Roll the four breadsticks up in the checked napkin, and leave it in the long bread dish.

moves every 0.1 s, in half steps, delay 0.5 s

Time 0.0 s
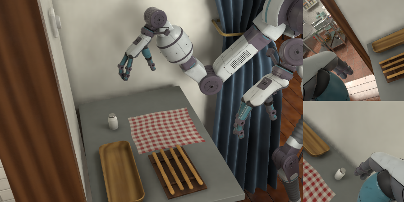C532 R466713658500600500413500451119t521487652i530630654m506630655e547750694 L565694518500600500587500549119t521514652i530370654m506370654e667713492

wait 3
R498500498 B500501499
B500503498
R497500497500498500500 B500503497
R497500495 B500504497
R497500497 B501504496
R497500497500498500500 B501505495
R495500497 B500505495
R493500494500498500500 B500506495
R495498495500498500500 B501507494
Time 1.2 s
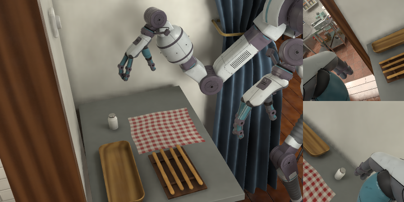C532 R466713658500600500413500451119t521487652i530630654m506630655e548750694 L565694517500600500588500548119t521514652i530370654m506370654e666713492

R495500495500496500500 B501508493
R491502492 B500508493
R491500492500498500500 B500509493
R493498495500496500500 B501509492
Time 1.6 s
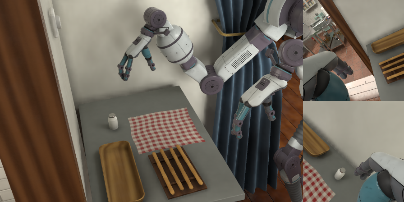C532 R465713659500600500413500451119t521487652i530630654m506630655e549749693 L564694517500600500588500547119t521514652i530370654m506370654e665713490

R493498493 B501510491
R489502492500496500500 B501511491
R489502490 B501511490
R491500491500496502500 B501511489
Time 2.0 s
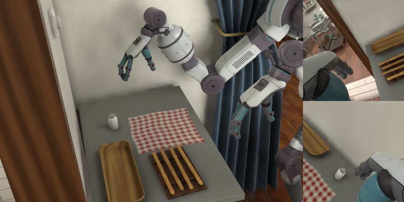C532 R465713658500600500413500451119t521487652i530630654m506630655e550748692 L562694516500600500589500545119t521514652i530370654m506370654e663713487

R489500490500496502500 B501512489
R489500492500496500500 B501513489
R489500490500494500500 B501513489
R487500488 B501514488
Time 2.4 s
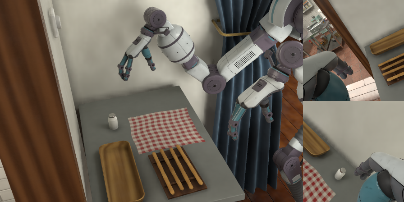C532 R465713658501600500413501451119t521487652i530630654m506630655e552747691 L561694515500600500590500543119t521514652i530370654m506370654e660713483

R487500488500496500500 B501514488
R487500489500494500500 B501514487
R487500489500494500500 B501515487
R487500491498496500500 B502515487
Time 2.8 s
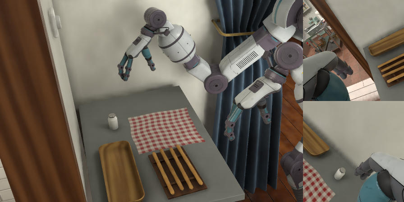C532 R465713659500600500413500451119t521487652i530630654m506630655e554746689 L558694514500600500592500540119t521514652i530370654m506370654e657713479

R487498487498494500500 B502516486
R487500487500494502500 B501516486
R487500487500494502500 B501516486
R487500487500494500500 B501516486
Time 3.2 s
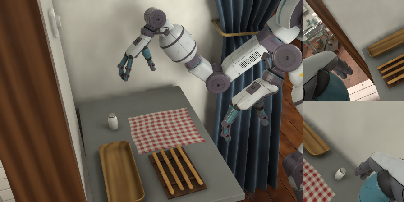C532 R465713658500600500413500451119t521487652i530630654m506630655e556744687 L556694513500600500593500537119t521514652i530370654m506370654e653713474

R484500489500494500500 B501517485
R484502488500494500500 B502517485
R484498488500494500500 B502517485
R484498486500496500500 B502517485
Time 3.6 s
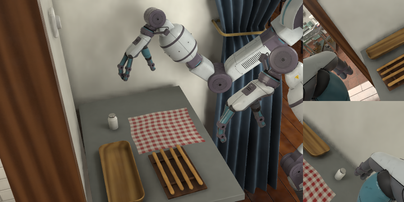C532 R465713658500600500413500451119t521487652i530630654m506630655e559743685 L552694512500600500594500533119t521514652i530370654m506370654e648713469

R486502488500496500500 B501517485
R486500488500494502500 B501517485
R486500486500492502500 B501518484
R485498487500494500500 B502518484
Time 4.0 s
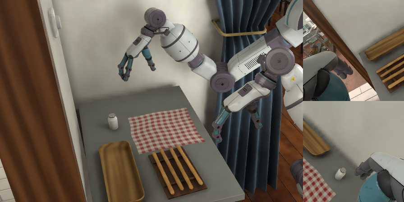C532 R466713658500600500413500451119t521487652i530630654m506630655e561741682 L549694511500600500596500528119t521514652i530370654m506370654e643713464

R485500487500494500500 B502517485
R483502487500494500500 B502517485
R485502487500494500500 B501518485
R485498487498494500500 B501518484
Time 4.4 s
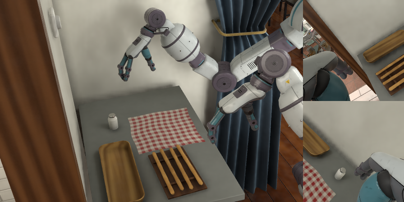C532 R465713658500600500413500451119t521487652i530630654m506630655e564739680 L546694510500600500597500524119t521514652i530370654m506370654e637713459

R486498485500494502500 B501517485
R486500487500494502500 B502517485
R484502488500494500500 B502517485
R482500488500494500500 B501517485
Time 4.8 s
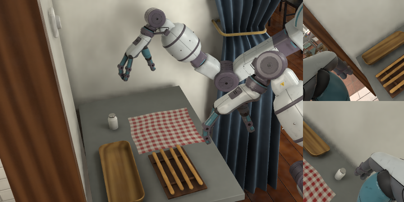C532 R465713658500600500413501451119t521487652i530630654m506630655e566736676 L542694509500600500598500519119t521514652i530370654m506370654e631713453

R484500488500494500500 B501517485
R488498488500494500500 B501516486
R488500488500494500500 B502516486
R486502488 B502516486
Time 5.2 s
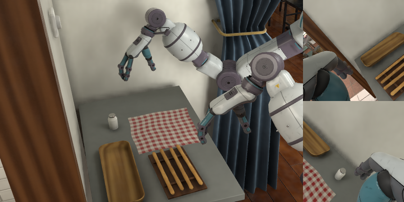C532 R466713658500600500413500451119t521487652i530630654m506630655e568734673 L539694508500600500599500515119t521514652i530370654m506370654e625713449

R486502489498496500500 B501516486
R487500486498494500500 B501515487
R489498488500494502500 B501515487
R488498491500496502500 B501514487
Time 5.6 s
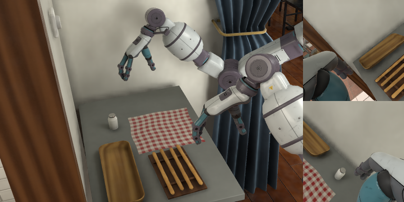C532 R466713658500600500413500451119t521487652i530630654m506630655e570731670 L535694507500600500599500510119t521514652i530370654m506370654e618713444

R487502491500496500500 B501514487
R487500491500494500500e491492488 B501514488
R487500491 B501513489
R489500490500496500500 B501512489
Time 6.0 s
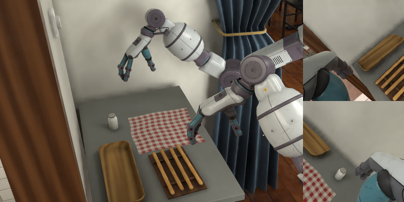C532 R465713658501600500413500451119t521487652i530630654m506630655e572730667 L531694507500600500600500506119t521514652i530370654m506370654e612713441

R490500493500496500500 B501512489
R490502493500496500500 B501512489
R491500490500496500500 B501511490
R491498490500496500500 B501511491
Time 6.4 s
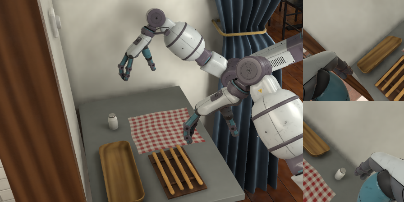C532 R466713658500600500413500451119t521487652i530630654m506630655e573728664 L529694507500600500600500502119t521514652i530370654m506370654e607713437

R491500492500496500500 B501510492
R492500494 B501509492
R492500494501498502500 B501509492
R492500496501496502500 B501509492
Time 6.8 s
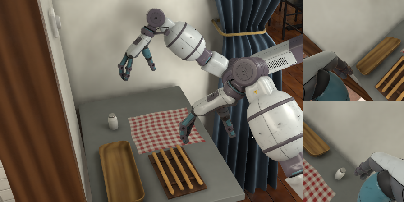C532 R466713659500600500413500452119t521487652i530630654m506630655e574726661 L526694507500600500600500499119t521514652i530370654m506370654e602713435

R494500494 B500508493
R494500494500498500500 B500507494
R496500495 B501506495
R497500499500498500500 B501505495
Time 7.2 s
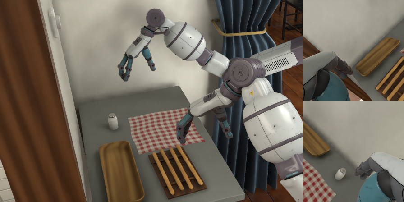C532 R466713658501600500413500451119t521487652i530630654m506630655e575724659 L524694507500600500600500496119t521514652i530370654m506370654e597713433

R495502498 B500505496
R495500498500498500500 B500504496
B500503497
R499498498 B500503497
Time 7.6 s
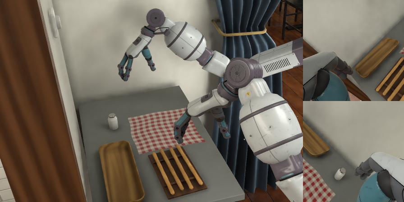C532 R466713658500600500413500452119t521487652i530630654m506630655e575723657 L522694507500600500600500494119t521514652i530370654m506370654e594713431

hold
R497502499 B500502499
hold
hold
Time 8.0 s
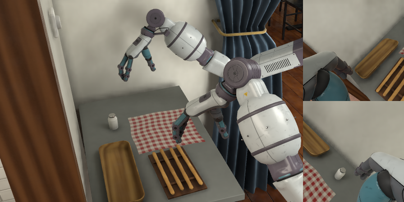C532 R465713658500600500413500451119t521487652i530630654m506630655e576723656 L521694507500600500600500493119t521514652i530370654m506370654e592713430

R500498500
hold
hold
hold
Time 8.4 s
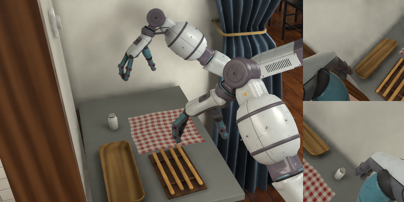C532 R466713658500600500412500452119t521487652i530630654m506630655e576722656 L521694507500600500600500492119t521514652i530370654m506370654e591713430

hold
R500492500 L500492500
R500472500501500502500e506472517 L500476500501500502500e501482504
R500450500e514446527 L502456499e506462504
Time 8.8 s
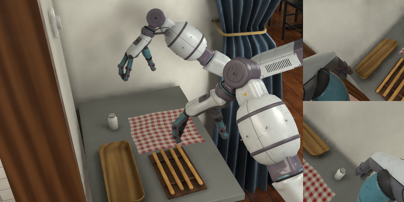C532 R466713658500600500412500452119t521487652i530630654m506630655e576722655 L521694507500600500600500492119t521514652i530370654m506370654e591713430

R501434502e514430525 L504440500e506448504
R504438500498500501500e513434518 L504440500499500503500e503448507
R502450499e516440513 L500452500e507454506
R497462499e516442509 L498462501500500500500e513456506
R498472501e520444507 L498470501e517460504
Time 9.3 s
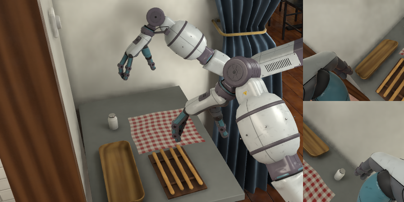C532 R465711658500600501412500452119t521487652i530630654m506630655e576720657 L520691507500600500600500492119t521514652i530370654m506370654e591712430

R501486502e524448506 L497482499499500498500e525464503
R501512502499500498500e521470505 L500504500499500496500e522484502
R500520500e510494505 L500512500
R499516498
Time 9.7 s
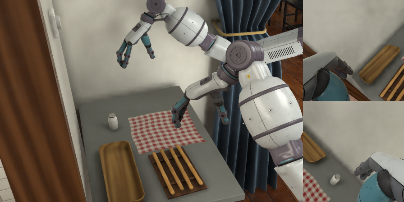C532 R466696658499600500412499452119t521487652i530630654m506630655e579705661 L521678507498600500600502492119t521514652i530370654m506370654e592701432

hold
hold
R503504501500502500500t500501500i500499500m500499500 L497510510500498500500t500499500i500501500m500501500e503492492
R503514501t500504501i500496501m500495500 L491530521500494500500t500496501i500504501m500505500e505482485
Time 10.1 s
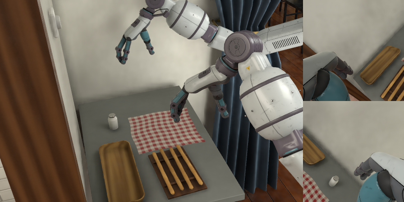C532 R466693658499600500412499452119t521487652i530630654m506630655e583694662 L521674507500600500600500492119t521514652i530370654m506370654e596693432

R499522503500504500500t500508501i500492501m500492500 L479552534501490502500t500492501i500508501m500508500e503478484
R497532503500508500500t500510501i500490501m500489500 L470570546503488501500t500490501i500510501m500511500e495502504
R496544501500510500500t500511500i500489500m500489500 L468582551503486501500t500489500i500511500m500511500e487530528
R497550503500510500500t500511500i500490500m500489500 L467584553501484502500t500489500i500510500m500511500e486542542
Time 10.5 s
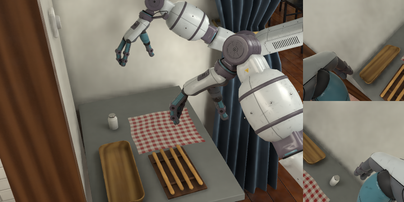C532 R465695658500600500412500452119t521487652i530630654m506630655e584695663 L520676507500600500600500492119t521514652i530370654m506370654e597694432

R498554505500510500500t500511500i500490500m500489500 L467588553499484503500t500489500i500510500m500511500
R498554505501512502500t500511500i500490500m500489500 L467588553501486502500t500489500i500510500m500511500
R498560505501512502500t500511500i500489500m500489500 L467590553501486502500t500489500i500511500m500511500
R497560503500512500500t500511500i500490500m500489500 L464590552500484504500t500495500i500504500m500505500
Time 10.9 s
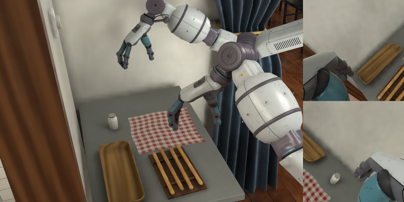C532 R466700658500600500411500455107t522494653i530621655m506622654e585698663 L517687514500600500600500499107t522506653i530379655m506378654e596692431

R495558504500512500500t500510500i500489500m500489500 L464588552500484504500t500493500i500503500m500502500
R496558506500514500500t500510500i500489500m500489500 L466588551501484502500t500501500m500501500e490536553
R498556505500512500500t500509500i500489500m500489500 L466592547501486502500t500498500i500504500m500504500e493534550
R498552505501510502500t500508500i500495500m500495500 L466592541499488503500t500496500m500502500e497536548
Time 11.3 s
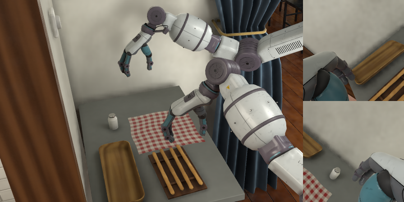C532 R465712659500600500407500463080t522508653i530608655m506609654e589704662 L509705525500600500599500511080t522492653i530392655m506392654e593701441

R500544504501510502500t500502500i500496500m500496500 L465594532499492503500t501483498i500510499m500505499e502534540
R501538504500508500500t500502500i500499500 L465588522t500498500i500502500m500502500e512540538
R501526502500506500500i500497500 L474568510t500496500i500504500m500504500e517534528
R501518502t500505499i500495499m500498499 L484548504t499507501i500496500m500500501e511522513
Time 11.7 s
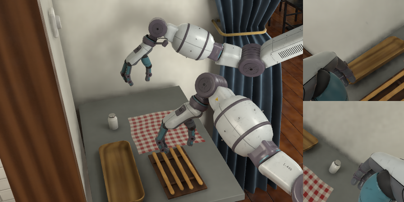C532 R464725660500600500404500472054t522520653i530595655m506595655e592711660 L501725536499600500597501523067t522485653i530398655m506397654e591710453

R501508502t500502500i500500499m500501500 L492522501
Ri500502500m500501500 Li500497500
Lm500499500
hold
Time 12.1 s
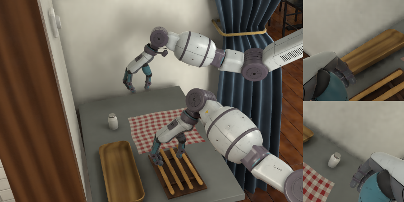C532 R464735661500600500402500479042t522526653i530588655m506588655e595715659 L494745543499600500596501529051t522475652i530405654m506402654e591718463

L500502500
L497504503
L496506506
L494506507
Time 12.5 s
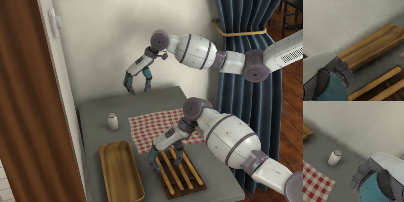C532 R464738662500600500402500480038t522529653i530587654m506588654e596716659 L491751544498600500596502528059t521481653i530402654m506402655e592721465

L493506505
L493508505
L496508506500498500500
L498508505
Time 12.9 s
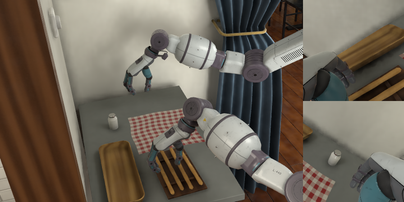C532 R464737662500600500402500480039t522528653i530588655m506588654e596716659 L491751544498600500596502528060t521482653i530401655m506401655e592721465

L499510503
L500512500
L500510500
L500508500
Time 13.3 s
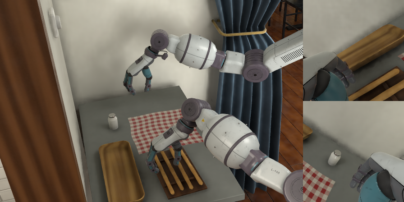C532 R464737662500600500402500480039t522528653i530588655m506588654e596716659 L490753545498600500596502528060t521482653i530401655m506401655e591721467

L500510500
L500510500
L498508501
L498508501
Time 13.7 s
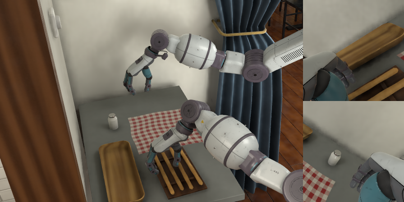C532 R464737662500600500402500480039t522528653i530588655m506588654e596716659 L489755546498600500596502529060t521482653i530401655m506401655e592722468

L500508500
L500506500
hold
hold
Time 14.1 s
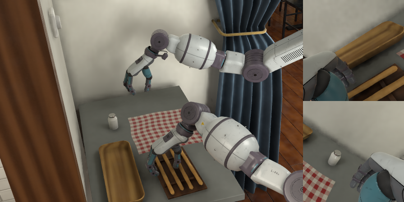C532 R464737662500600500402500480039t522528653i530588655m506588654e596716659 L489757546498600500596502529060t521482653i530401655m506401655e592723468

L502502499t500499500m500501500
L502504499t500496500i500504500m500504500
L500504500t500492500i500507500m500508500
Lt500490500i500510500m500510500
